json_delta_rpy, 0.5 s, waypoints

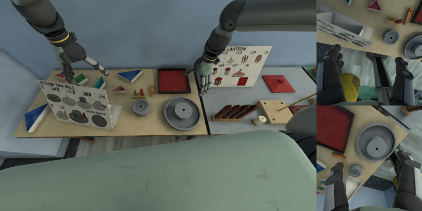R 482 -266 1075, -5 14 -99, -91 -42 -1, 126, tips 0 -75 145, 23 74 147, 0 74 147, -23 74 147. L 505 238 1191, 0 0 -100, 0 -100 0, 126, tips 0 76 145, 23 -74 147, 0 -74 147, -23 -74 147. Base. Camera 119 -17 1547, 47 -6 -88, -14 -99 0

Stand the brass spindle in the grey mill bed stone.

{"right": {"position": {"x": 0.9, "y": 4.9, "z": 0.9}, "rotation": {"roll": -0.2, "pitch": 0.0, "yaw": 0.0}}, "left": {"position": {"x": 0.5, "y": 5.5, "z": -1.3}, "rotation": {"roll": -0.2, "pitch": 0.0, "yaw": 0.0}}, "base": {"forward": 15.1, "left": 119.6, "turn_left": -6.7}}
